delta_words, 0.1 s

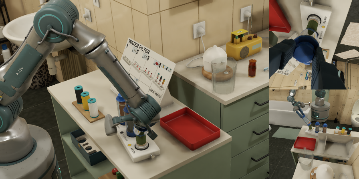R -69 837 1189, -14 70 70, -98 2 -22, 37. Base. Camera 1838, -5 50 86, 100 10 0

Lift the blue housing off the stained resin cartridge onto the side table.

R right 3 up 29 near 5 tipnear 1 close 10
